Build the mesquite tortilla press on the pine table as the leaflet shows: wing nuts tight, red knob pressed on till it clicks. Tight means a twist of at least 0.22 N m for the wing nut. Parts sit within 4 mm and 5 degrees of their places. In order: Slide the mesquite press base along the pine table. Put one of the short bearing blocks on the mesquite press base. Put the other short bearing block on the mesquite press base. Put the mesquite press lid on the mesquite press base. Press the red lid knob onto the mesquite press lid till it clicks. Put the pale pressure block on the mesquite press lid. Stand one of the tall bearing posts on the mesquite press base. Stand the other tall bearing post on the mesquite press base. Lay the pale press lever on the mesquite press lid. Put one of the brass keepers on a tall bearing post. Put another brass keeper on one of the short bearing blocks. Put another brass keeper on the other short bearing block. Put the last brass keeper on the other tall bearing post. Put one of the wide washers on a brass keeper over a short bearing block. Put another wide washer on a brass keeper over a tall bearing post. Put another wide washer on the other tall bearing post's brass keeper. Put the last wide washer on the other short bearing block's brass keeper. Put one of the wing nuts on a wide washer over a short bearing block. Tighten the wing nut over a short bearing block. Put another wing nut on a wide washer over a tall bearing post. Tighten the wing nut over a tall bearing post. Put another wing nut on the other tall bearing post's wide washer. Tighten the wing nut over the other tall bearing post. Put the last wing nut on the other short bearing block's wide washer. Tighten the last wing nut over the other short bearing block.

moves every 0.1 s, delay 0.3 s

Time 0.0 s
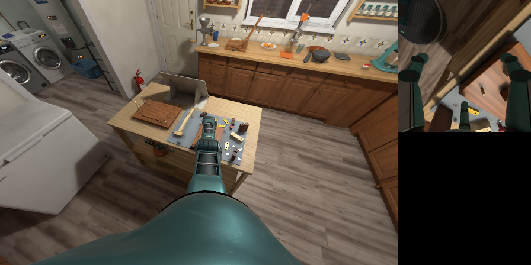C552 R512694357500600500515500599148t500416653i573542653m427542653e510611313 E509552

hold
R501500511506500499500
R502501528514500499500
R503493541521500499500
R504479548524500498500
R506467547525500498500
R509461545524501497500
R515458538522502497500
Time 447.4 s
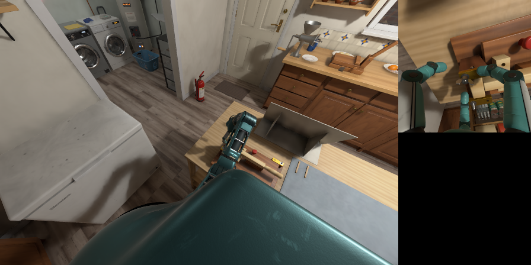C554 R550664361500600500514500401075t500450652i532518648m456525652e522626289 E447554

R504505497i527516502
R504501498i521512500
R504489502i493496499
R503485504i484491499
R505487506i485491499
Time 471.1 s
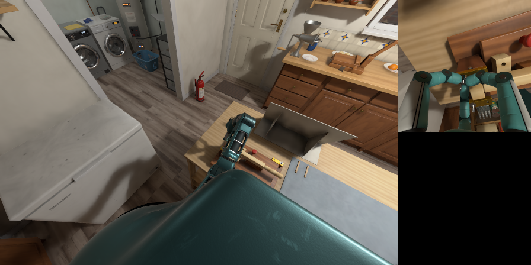C554 R550667360500600500510500401009t500485637i509505633m489507636e520628288 E447554

Rt500513490i493496495m514489486
Rt500505497i498498498m505496496
Rt500499500i501500500m499500500
Rt500498500i501501500m499501500
Rt500497500i502501500m498501500
R498500504t500497500i503502500m498501500
Rt500495500i506503501m494503500
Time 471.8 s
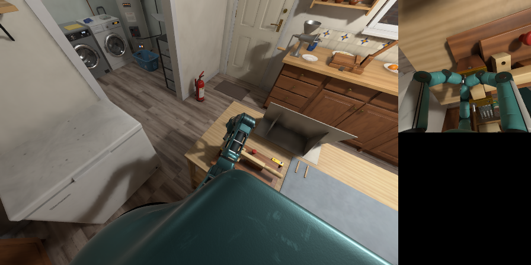C554 R550667360500600499509499400010t500485637i509505633m488507636e520628288 E447554

Rt500494500i509505502m491505500
Ri508505503m490506500
Rm492505500
Rm495503500
Ri502501501m500500501
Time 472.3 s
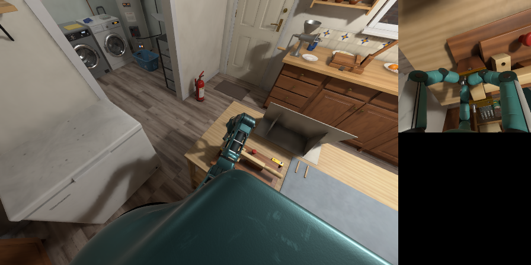C554 R550667360500600500508500400022t500478637i515509634m483510636e520628287 E447554

Rm503498501
Rm504498500
R500499500
R500495500
R500489500
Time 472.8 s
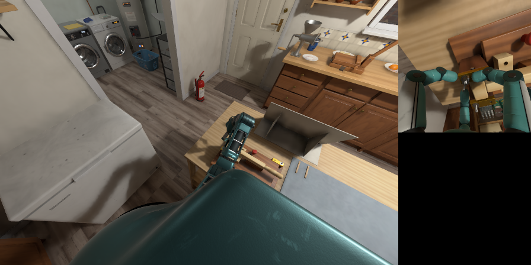C554 R549666360500600500508500400034t500476637i521512636m476514637e520627287 E447554

R500481500
R500475500
R500471500
R500471500
R500481500
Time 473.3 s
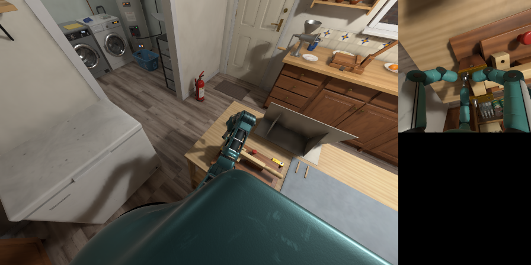C554 R550662360500600500508500400032t500476637i521512637m479512636e521626288 E447554

hold
hold
hold
hold
hold
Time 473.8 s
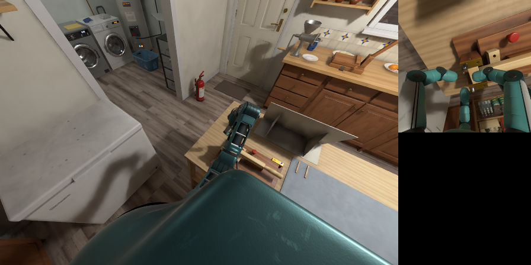C554 R550651360500600500508500400032t500476637i521512637m479512636e522623291 E447554

B497500500
B491500500
B485500500
R502499498 B478500500
B472500500
B466500500
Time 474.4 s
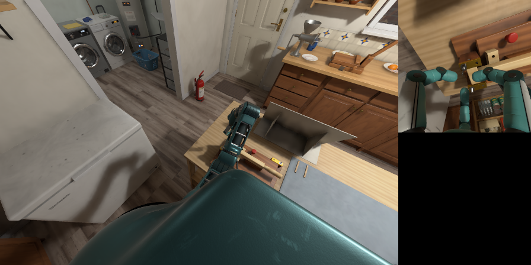C554 R550652360500600499508499400032t500476637i521512637m479512636e523623291 E447554

B460500500
B454500500
B449500500
B445500500
B440500499
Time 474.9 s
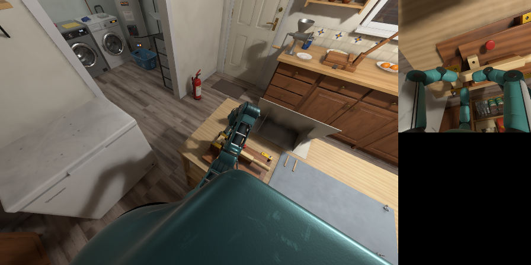C554 R550651360500600499508499400032t500476637i521512637m479512636e521623292 E447554

B436500499
B432500499
B430500500
B428500500
B425500500
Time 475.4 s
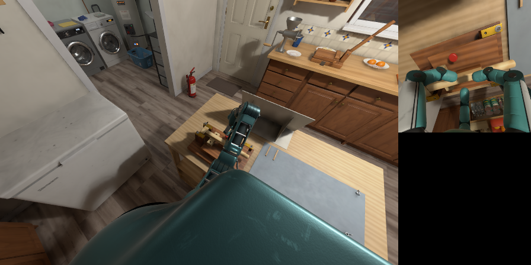C554 R550651360500600499508499400032t500476637i521512637m479512636e520623293 E447554

B424500500
B423500500
B423500500
B422500499
B424500499
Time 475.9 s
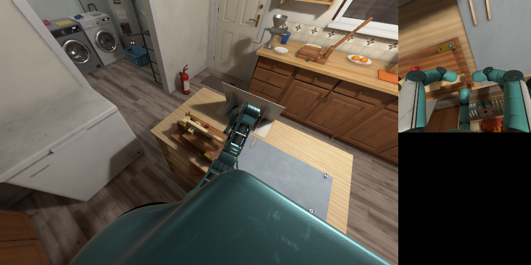C554 R550651360500600500508500400032t500476637i521512637m479512636e519623294 E447554

B425500499
B427500500
B430500500
B433500500
B436500500
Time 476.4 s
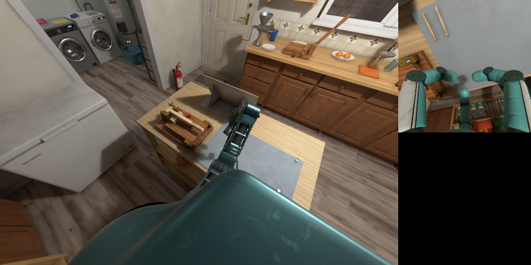C554 R549651360500600500508500400032t500476637i521512637m479512636e519623294 E447554

B440500500
B444500500
B449500500
B455500499
B460500499
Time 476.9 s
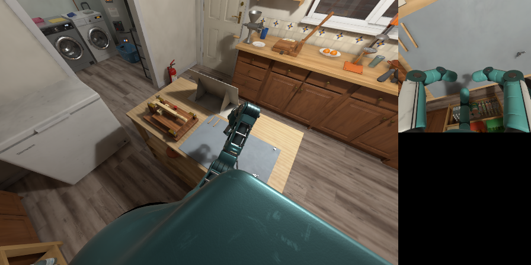C554 R549651360500600500508500400032t500476637i521512637m479512636e520623293 E447554

B466500500
B472500500
B478500500
B484500500
B491500500
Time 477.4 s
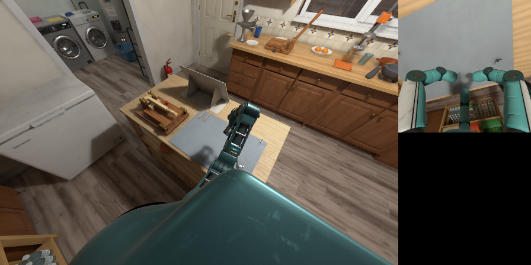C554 R549651360500600500508500400032t500476637i521512637m479512636e521623292 E447554

hold
hold
hold
hold
hold
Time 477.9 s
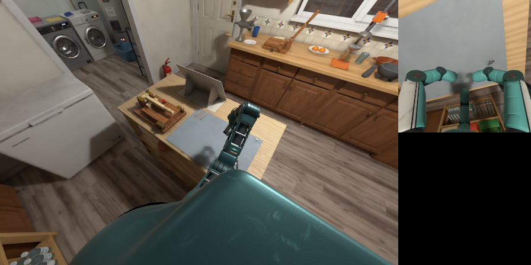C554 R549651360500600500508500400032t500476637i521512637m479512636e522623291 E447554

hold
hold
hold
R503501492500493500500
R508503481500485500500
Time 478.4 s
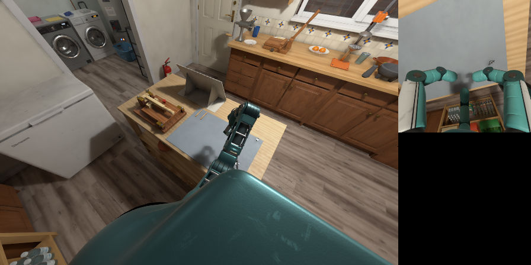C554 R549651360500600500508500400032t500476637i521512637m479512636e522623291 E447554

R513507470500478500500
R515511463500473500500
R515519458500471500500
R514527458500471500500
R511538462500475501500
